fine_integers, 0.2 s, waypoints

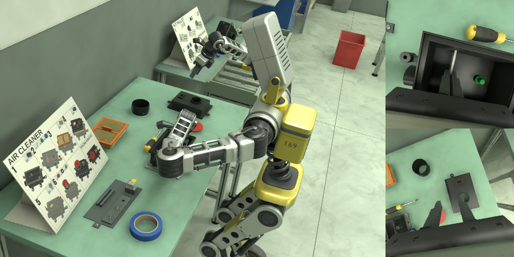R 458 -275 224, 40 -4 -92, -9 -100 1, 39. L 382 144 47, 26 0 -96, 2 -100 0, 3. Base. Camera -91 1363 1075, 25 -79 -56, -92 -37 11
45763,-27456,22383,30502,-1285,6361,3880,38225,14360,4726,-31136,-261,-4156,268,0,0,0

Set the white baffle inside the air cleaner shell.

45862,-27461,22373,30525,-1225,6351,3880,38225,14360,3926,-31136,-266,-4159,0,-19,-1,-1
